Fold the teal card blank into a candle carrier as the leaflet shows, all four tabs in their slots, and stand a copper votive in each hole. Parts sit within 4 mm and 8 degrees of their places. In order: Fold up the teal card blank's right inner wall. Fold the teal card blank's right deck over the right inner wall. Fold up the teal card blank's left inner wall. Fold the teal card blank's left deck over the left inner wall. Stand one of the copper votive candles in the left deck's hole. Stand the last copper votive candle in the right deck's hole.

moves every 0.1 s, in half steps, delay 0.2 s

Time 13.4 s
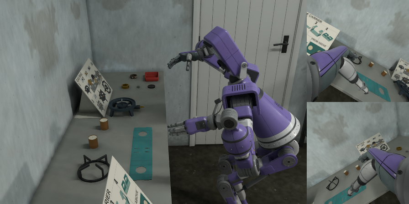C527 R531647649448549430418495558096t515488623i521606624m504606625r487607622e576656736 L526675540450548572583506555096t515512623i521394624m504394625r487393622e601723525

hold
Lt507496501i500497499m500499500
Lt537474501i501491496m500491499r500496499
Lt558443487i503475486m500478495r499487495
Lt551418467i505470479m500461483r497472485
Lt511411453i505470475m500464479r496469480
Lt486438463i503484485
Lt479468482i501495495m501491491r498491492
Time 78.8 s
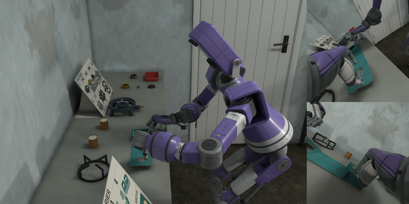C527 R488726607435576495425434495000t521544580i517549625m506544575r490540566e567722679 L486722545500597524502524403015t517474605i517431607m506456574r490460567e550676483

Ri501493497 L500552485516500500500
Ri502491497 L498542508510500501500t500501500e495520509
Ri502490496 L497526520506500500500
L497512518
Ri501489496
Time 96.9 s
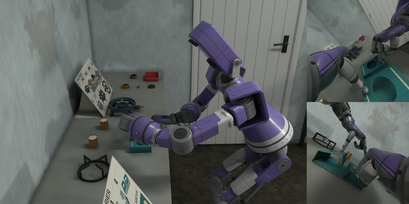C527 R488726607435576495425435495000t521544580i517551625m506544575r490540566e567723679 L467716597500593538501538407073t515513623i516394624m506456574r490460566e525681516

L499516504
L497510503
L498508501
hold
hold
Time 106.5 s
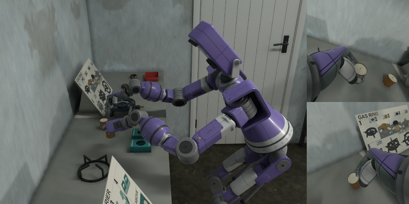C527 R426709642454574451427500568000t521544580i518547624m506544575r490540566e534703667 L444706585472565570593501537027t515484624i515427625m506456563r490458556e534694509

L609500486501538498500t502482497m500499500r500499500e558486422
L607504485501536498500e556482428
L596510488501532498500e553482440
L564528492500522500500
R500500500 L528540495502512501500
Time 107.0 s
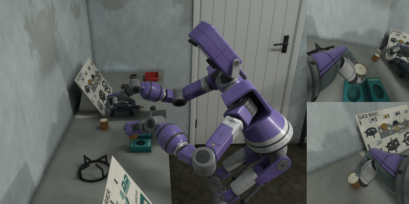C527 R426709642454574451427500568000t521544580i518547624m506544575r490540566e534703667 L472707582495566575600500507028t515484624i515427625m506455563r490457556e548691491

L506534500
L500514500501502498500
hold
hold
hold
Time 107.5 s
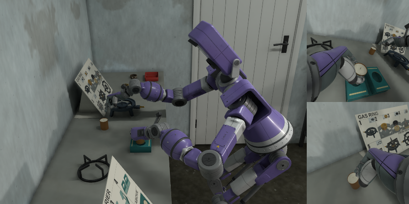C527 R426709642454574451427500568000t521544580i518547624m506544575r490540566e534703667 L476712581499565576600500501028t515484624i515427625m506455563r490457556e551692489

hold
L502502499
L504506499
L504510499
L502512501
L500512500
L500510500
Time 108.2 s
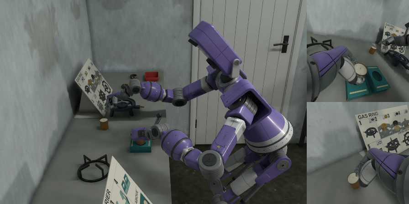C527 R426709642454574451427500568000t521544580i518547624m506544575r490540566e534703667 L477714581499565576600500502028t515484624i515427625m506455563r490457556e552693489

L500510500
L500512500
L500512500
L500512500
L500510500
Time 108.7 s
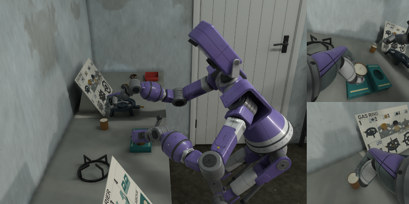C527 R426709642454574451427500568000t521544580i518547624m506544575r490540566e534703667 L477717581499565576600500501028t515484624i515427625m506455563r490457556e553694489

L500510500
L499510502
L501510502
L502512501
L500512500
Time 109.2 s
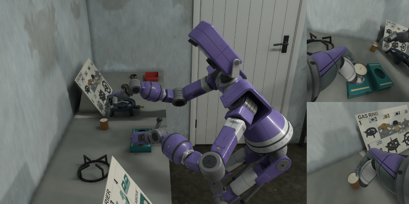C527 R426709642454574451427500568000t521544580i518547624m506544575r490540566e534703667 L477720581499565576600500501028t515484624i515427625m506455563r490457556e553695490

L500510500
L500510500
L500512500
L500510500
L499506502
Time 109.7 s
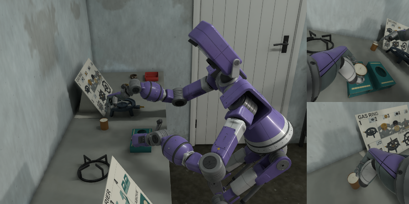C527 R426709642454574451427500568000t521544580i518547624m506544575r490540566e534703667 L477723581499565576600500502028t515484624i515427625m506455563r490457556e554697490

hold
L500500500
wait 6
Rt500501505i499507502
Rt499496522i498520504
Rt496476540i497541503
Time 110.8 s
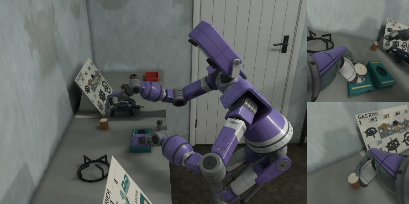C527 R426709642454574451427500568000t521544581i518548625m506544575r490540566e534703667 L477723581499565576600500502028t516484624i515427625m506455563r490457556e554697490

Rt495453538i498551498
Rt496451521
Rt498466504
Rt499484498i500509497
hold
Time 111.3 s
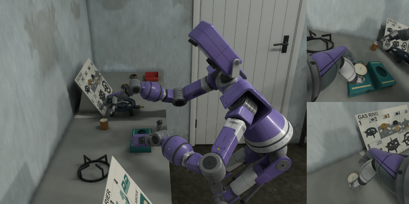C527 R426709642454574451427500568063t516494624i515601625m506544575r490540566e534703667 L477723581499565576600500502028t516484624i515427625m506455563r490457556e554697490

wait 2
R500502500t500504501i500495500 L501500502t500490499i501509499
R500506500t500510501i500491500 Lt500499500i500501500
R500508500t500508501i500492500 Lt500501500i500499500
R500508500t500506500i500499499 L500496500t500502500i500499500
R498506499t500505500i500500499 L500474500t500502500i500498500
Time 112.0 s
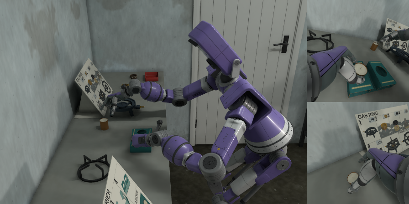C527 R426710642454574451427500568056t515497624i515592626m506544575r490540566e534703667 L477723582499565576600500502030t515485624i515425626m506455563r490457556e554697490

R498504499i500497500m500500499r500500499 L501450498t500502500i500498500
R500502500t500502500i500499500m501500500 L502434494t500507500i500491500m500501504r500501503
L504428486t500511500i500486500m500500506r500501505
L509422467t500511500i500486500m500500506r500501505
Rr500500501 L514420448m500500506r500501505
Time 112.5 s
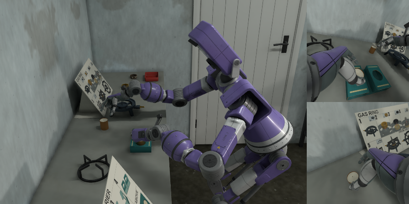C527 R426711642454574451427500568052t515501624i515592626m507544574r490540566e534704667 L477711580499565576600500502041t515492624i515416626m506456566r490458559e552692488

Rm499500500 L517424436t500503500m500501505r500501505
L517428436m500501504r500501504
L515436444
L513452458e525462476
L509472475e517474484
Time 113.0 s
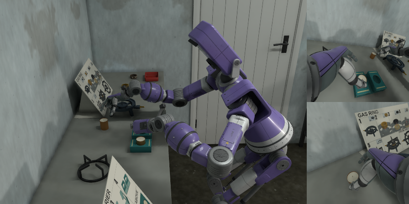C527 R426711642454574451427500568052t515501624i515592626m506544574r490540566e534704667 L481692565498565576600500502052t515499624i515408626m506457574r490459565e559680478

hold
hold
hold
hold
R492516492
R484534483
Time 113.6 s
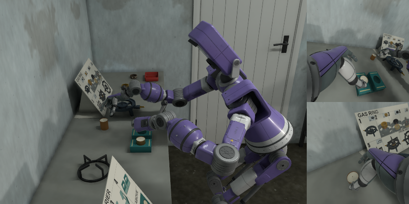C527 R426711642454574451427500568052t515501624i515592626m506544574r490540566e534704667 L482688562499565576600500502052t515499624i515408626m506457574r490459566e561676476

R481544478
R484542483502500501500
R489540489
R493534494
R497520495
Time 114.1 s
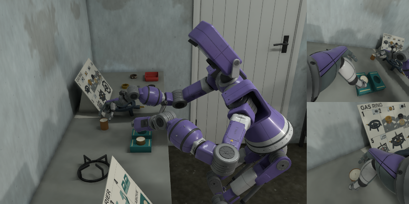C527 R422720638454574451427500568052t515501624i515592626m506544574r490540566e533705662 L482688562499565576600500502052t515499624i515408626m506457574r490459566e561676476

hold
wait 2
Rt500505500i500496500
R499502502
Rt500505500i500496500
Rt500505500i500496500
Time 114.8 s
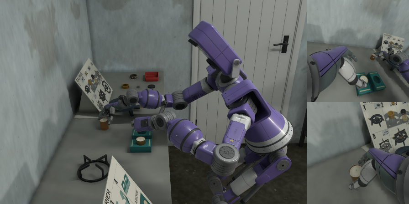C527 R421724638454574451427500568047t515504624i515589626m506544574r490540566e534706661 L482688562499565576600500502052t515499624i515408626m506457574r490459566e561676476

Rt500504500i500496500
Rt500504500i500496500
Rt500504500i500496500
Rt500504500i500496500
Rt500504500i500495500
Ri500495500
Rt500503500i500495500
Rt500503500i500495500
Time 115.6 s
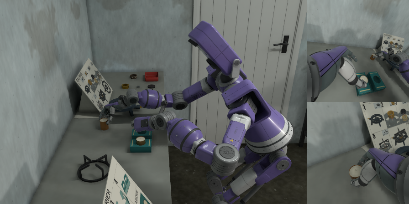C527 R421724638454574451427500568033t515513624i515579626m506544574r490540566e534706661 L482688562499565576600500502052t515499624i515408626m506457574r490459566e561676476

Rt500504500i500495500
Rt500499500i500494500
Rt500502500i500497500
Rt501509499i501491498m500500498r500500498
Rt501517498i502486497m501500497r500500497
Rt501519497i502484496m501500497
Rt501520496i502483496m500500497r500500497
